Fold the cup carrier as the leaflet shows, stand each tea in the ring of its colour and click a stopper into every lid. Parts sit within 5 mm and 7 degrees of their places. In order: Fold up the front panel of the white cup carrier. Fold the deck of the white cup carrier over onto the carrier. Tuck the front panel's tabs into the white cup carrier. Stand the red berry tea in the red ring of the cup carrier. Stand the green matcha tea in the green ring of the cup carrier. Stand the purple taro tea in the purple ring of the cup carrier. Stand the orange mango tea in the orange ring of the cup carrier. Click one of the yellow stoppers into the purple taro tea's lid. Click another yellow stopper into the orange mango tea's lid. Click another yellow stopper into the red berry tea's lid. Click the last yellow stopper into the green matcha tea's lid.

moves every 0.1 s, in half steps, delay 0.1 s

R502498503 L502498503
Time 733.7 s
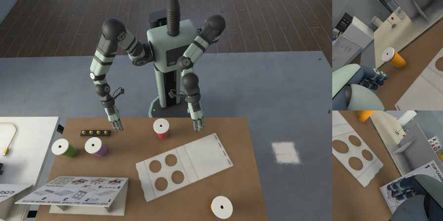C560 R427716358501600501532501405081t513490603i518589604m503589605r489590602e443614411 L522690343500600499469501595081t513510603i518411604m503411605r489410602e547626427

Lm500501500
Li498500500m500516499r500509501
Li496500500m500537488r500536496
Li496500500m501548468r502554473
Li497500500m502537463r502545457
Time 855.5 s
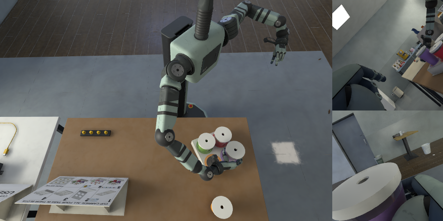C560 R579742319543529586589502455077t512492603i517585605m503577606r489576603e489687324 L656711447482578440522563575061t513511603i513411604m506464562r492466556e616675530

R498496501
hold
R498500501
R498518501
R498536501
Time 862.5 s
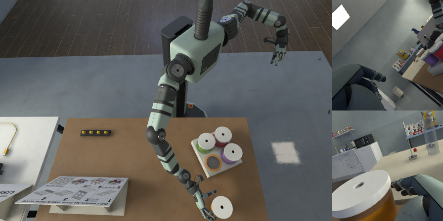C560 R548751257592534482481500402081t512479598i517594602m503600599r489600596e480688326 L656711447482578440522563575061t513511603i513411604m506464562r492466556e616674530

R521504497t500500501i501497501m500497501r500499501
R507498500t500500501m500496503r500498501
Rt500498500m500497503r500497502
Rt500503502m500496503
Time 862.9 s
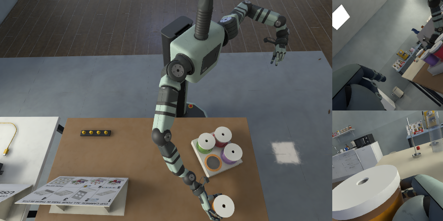C560 R554753256592534481480500402081t512485601i518587605m503596601r489594600e485690326 L656711447482578440522563575061t513511603i513411604m506464562r492466556e616674530

Rt500506503i500503499m500495503r500496502
Rt500507503m500495502r500495501
Rt500507502m500494501r500495500
Rt500501500m500495500r500495500
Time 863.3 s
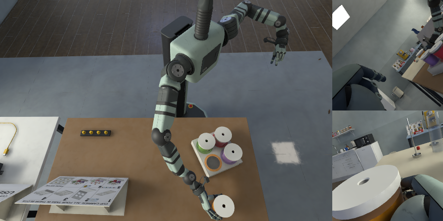C560 R554753256592534481480500402081t512488603i518590604m503592605r489590602e485690326 L656711447482578440522563575061t513511603i513411604m506464562r492466556e616674530

Rm500495500r500495500
Rm500494500r500495500
Rm500494500r500495500
Rm500494500r500495500
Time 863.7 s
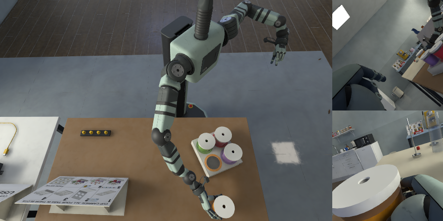C560 R554753256592534481480500402081t512489603i518591603m503584605r490583602e485690326 L656711447482578440522563575061t513511603i513411604m506464562r492466556e616674530

Rt501508503i500497501m500498500r500501500
Rt501523505i499489503m500495501r500502500
Rt501537504i499482504m500491500r500502500
Rt501538501i499481503m500486500
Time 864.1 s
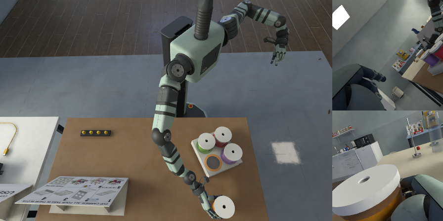C560 R554753256592534481480500402077t513495605i518587605m503583605r489581602e485690326 L656711447482578440522563575061t513511603i513411604m506464562r492466556e616674530

Rt501535499i500480503m500482498
Ri500478504m500481499r500497500
Rt500533499
R500496500
R501488502501500497500t501535499i500479503m501484499
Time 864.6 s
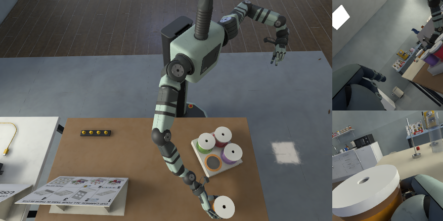C560 R554753255592534481480500402074t512496605i517586605m503581605r489580602e485690326 L656711447482578440522563575061t513511603i513411604m506464562r492466556e616674530

R499474503499500494500
R497454502498500492500t503537500r500494500
R496452500498500492500t506537500i499483503
R497466502
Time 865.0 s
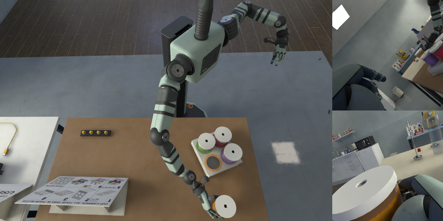C560 R554747255593531481480500402074t508496604i518583606m503581606r489579602e483688326 L656711447482578440522563575061t513511603i513411604m506464562r492466556e616675530

Rt507537500m500485499r500497501
Rr500499500
hold
R498472501m501486499r500497500
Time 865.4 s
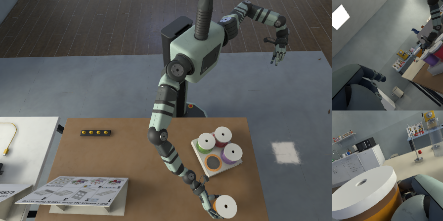C560 R554745256594530481480500402075t511495605i517585606m503580606r489578602e481686325 L656711447482578440522563575061t513511603i513411604m506464562r492466556e616675530

R497430502
R497394502r500499501e445442502
R498384504e441444510
R499388505r501498500
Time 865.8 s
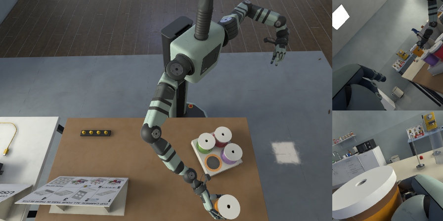C560 R554733255594529480480500402074t511495605i517584606m503580606r489578602e474678326 L656711447482578440522563575061t513511603i513411604m506464562r492466556e616674530

R497394507502500499500r501496500
R498414520502490499500
R495444543499470498500
R495472561499454498500r500498500
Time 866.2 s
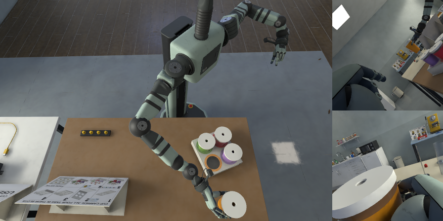C560 R554711258594529486485500401074t511495605i517584606m503580606r489578602e464669329 L656711447482578440522563575061t513511603i513411604m506464562r492466556e616674530

R494488571500448500500
R495496578500444500500
R498500578500444500500
R499500580500444500500
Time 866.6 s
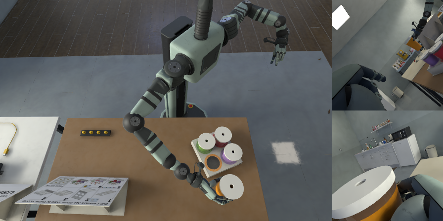C560 R553709274593529521522500402074t511495605i517584606m503580606r489578602e457667333 L655711447482578440522563575061t513511603i513411604m506464562r492466556e616674530

R499500580500444500500
R499500580500444500500
R499498580500444500500
R502498581500444500500
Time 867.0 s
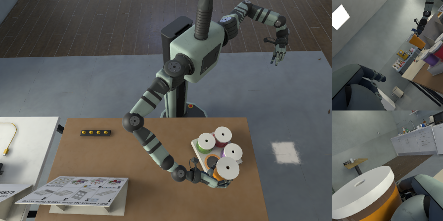C560 R553709291578529555558500419074t511495605i517584606m503580606r489578602e457667333 L656711447482578440522563575061t513511603i513411604m506464562r492466556e616674530

R502500581500444500500
R503508575500448500500
R501520564500454500500
R500540547500468500500
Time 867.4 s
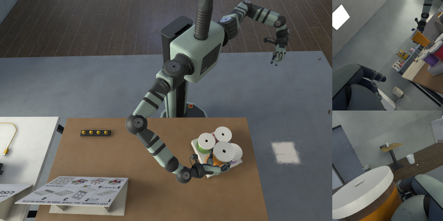C560 R553711308552529580584500446074t511495605i517583606m503580606r489578602e461667331 L656711447482578440522563575061t513511603i513411604m506464562r492466556e616674530

R498562524500484500500
R498580508
R499586503
R499568503
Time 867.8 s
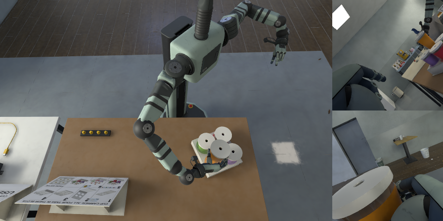C560 R553725312543529585589500455074t511495605i517583606m503580606r489578602e468671327 L656711447482578440522563575061t513511603i513411604m506464562r492466556e616674530

R499534503
Rt504536500i500484502
R497496502500500500500
hold
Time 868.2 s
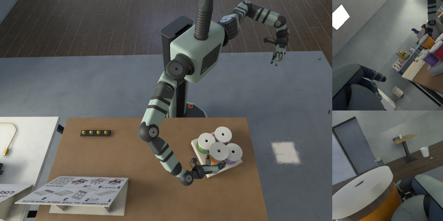C560 R553732312543529585589500455073t511495605i517583606m503580606r489578602e472676326 L656711447482578440522563575061t513511603i513411604m506464562r492466556e616674530

R498496501
R500500496503500498500
R500506488507500496500
R499512482511500496500
